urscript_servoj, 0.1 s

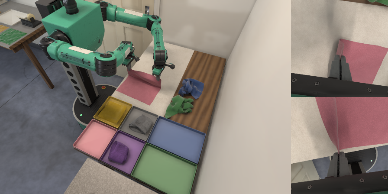R joints 97 7 -111 115 87 -68 110, 389 64 97, 0 3 -100, -4 -100 -3, 2. L joints 80 20 -87 83 80 -90 60, 636 53 110, 0 2 -100, -5 -100 -2, 2. Torso joints 619. Base. Camera 925 -778 1013, -26 56 -79, 90 43 0
servoj([1.6938, 0.1152, -1.9343, 2.0049, 1.5216, -1.1782, 1.9236]) # right
rq_move(250) # right
servoj([1.3943, 0.3498, -1.5147, 1.4566, 1.3911, -1.5669, 1.0541]) # left
rq_move(251) # left
set_torso([0.619])
set_base([0.000, 0.000, 0.0000])

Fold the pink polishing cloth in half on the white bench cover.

servoj([1.6953, 0.2003, -1.9381, 2.0752, 1.4840, -1.1456, 1.9190]) # right
rq_move(255) # right
servoj([1.4077, 0.2758, -1.5300, 1.4172, 1.3754, -1.6038, 1.0900]) # left
rq_move(252) # left
set_base([0.000, 0.000, 0.0001])
